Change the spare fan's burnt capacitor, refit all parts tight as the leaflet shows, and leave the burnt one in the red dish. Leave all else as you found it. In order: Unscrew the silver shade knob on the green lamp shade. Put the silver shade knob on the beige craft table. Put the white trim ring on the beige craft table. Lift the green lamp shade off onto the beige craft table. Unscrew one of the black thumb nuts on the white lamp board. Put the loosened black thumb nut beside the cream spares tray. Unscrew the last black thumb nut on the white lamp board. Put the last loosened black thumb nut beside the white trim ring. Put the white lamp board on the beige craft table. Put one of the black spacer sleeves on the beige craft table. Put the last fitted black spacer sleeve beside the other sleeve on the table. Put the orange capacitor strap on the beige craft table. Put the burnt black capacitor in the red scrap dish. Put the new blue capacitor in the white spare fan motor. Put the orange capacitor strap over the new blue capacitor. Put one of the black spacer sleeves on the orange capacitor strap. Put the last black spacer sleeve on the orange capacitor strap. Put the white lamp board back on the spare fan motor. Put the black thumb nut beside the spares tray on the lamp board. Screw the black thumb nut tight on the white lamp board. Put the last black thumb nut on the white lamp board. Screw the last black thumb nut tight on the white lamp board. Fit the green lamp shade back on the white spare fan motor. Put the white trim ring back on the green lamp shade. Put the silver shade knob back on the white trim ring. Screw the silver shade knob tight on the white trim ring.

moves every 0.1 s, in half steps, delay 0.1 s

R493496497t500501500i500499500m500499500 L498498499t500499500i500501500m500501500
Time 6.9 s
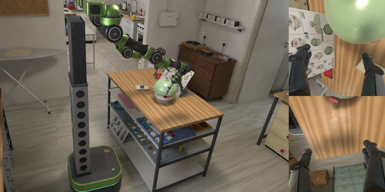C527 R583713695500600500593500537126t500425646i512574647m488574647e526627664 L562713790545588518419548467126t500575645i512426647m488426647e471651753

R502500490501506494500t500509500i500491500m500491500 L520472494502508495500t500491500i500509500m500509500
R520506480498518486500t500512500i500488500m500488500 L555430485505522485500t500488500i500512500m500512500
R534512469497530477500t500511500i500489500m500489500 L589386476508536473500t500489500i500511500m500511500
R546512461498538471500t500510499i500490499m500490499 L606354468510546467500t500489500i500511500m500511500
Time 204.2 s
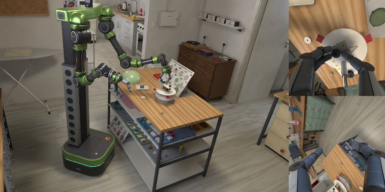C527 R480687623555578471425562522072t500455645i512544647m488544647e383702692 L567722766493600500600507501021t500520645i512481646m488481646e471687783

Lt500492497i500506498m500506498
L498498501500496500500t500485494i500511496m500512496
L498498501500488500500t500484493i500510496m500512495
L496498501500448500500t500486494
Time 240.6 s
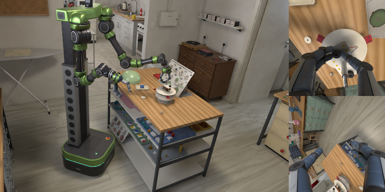C527 R480687623555578471425562522072t500455645i512544647m488544647e383702692 L567721767493600500600507503017t500518646i512484646m488483647e471687783

L496498501500448500500t500479490i500514494m500516493
L494498502500402500500m500517493
L494496502500364500500t500480491i500513495m500518493
L494496502500346500500t500479490
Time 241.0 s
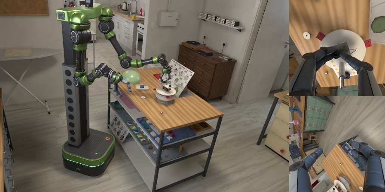C527 R480687623555578471425562522072t500455645i512544647m488544647e383702692 L567722767492600498597508524012t500515644i512488645m488484646e472687782

L494496500502338499500
L496496499504344499500
L498492501504384499500
L498488501504432499500t500480491
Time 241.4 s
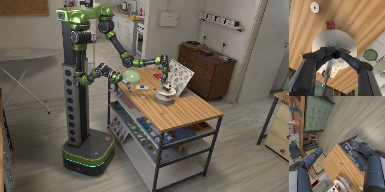C527 R480687623555578471425562522072t500455645i512544647m488544647e383702692 L566722767496600492547509588012t500515644i512488645m488484646e478682778

hold
L500492500
Lt500486495i500507497m500514495
Lt500488496i500506498m500513495
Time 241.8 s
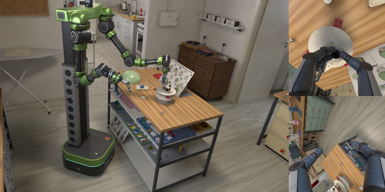C527 R480687623555578471425562522072t500455645i512544647m488544647e383702692 L566721767499600493520507598012t500515644i512488645m488483646e481679776

Lt500486494i500508497m500515494
Lt500488495i500506497m500513495
Li500506498m500512496
L498496501t500487495i500508497m500514495
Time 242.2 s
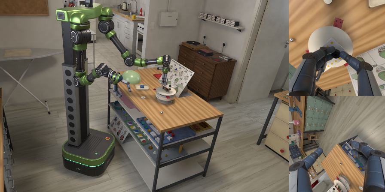C527 R480687623555578471425562522072t500455645i512544647m488544647e383702692 L566721767499600493519507598013t500515644i512488645m488483646e481679776

L498494501t500485494i500509497m500515494
L498490501t500483493i500511496m500517493
L498486501t500488496i500507498m500513495
L498484501t500490496i500506498m500512495
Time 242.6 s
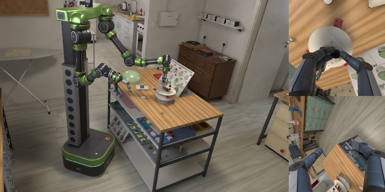C527 R480687623555578471425562522072t500455645i512544647m488544647e383702692 L567720767499600493519507598012t500515644i512488645m488483646e481678776

L498486501i500505498
L498488501t500490496m500511496
hold
L499494502
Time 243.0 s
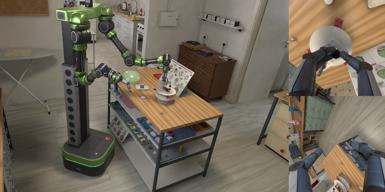C527 R480687623555578471425562522072t500455645i512544647m488544647e383702692 L567718767499600493519507598013t500515644i512487645m488483646e482678776

hold
hold
hold
L490482525500504500500
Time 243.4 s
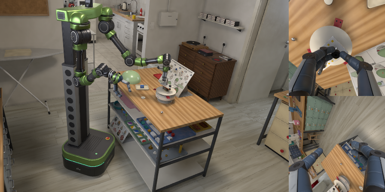C527 R480687623555578471425562522072t500455645i512544647m488544647e383702692 L567717767499600493519507598013t500515644i512487645m488483646e482678776

L481470555500510500500
L472490592500518500500
L465526619500524500500
L460562632500526500500
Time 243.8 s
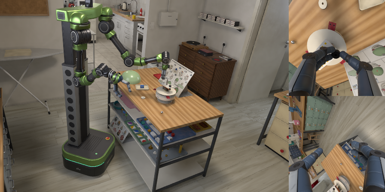C527 R480687622555578471425562522072t500455645i512544647m488544647e383702692 L564715776498600493525507597013t500515644i512487645m488483646e480680779

L459582635500526500500
L458592633500526500500
L458594631500526500500
L456596631499526498500i500506498m500512495
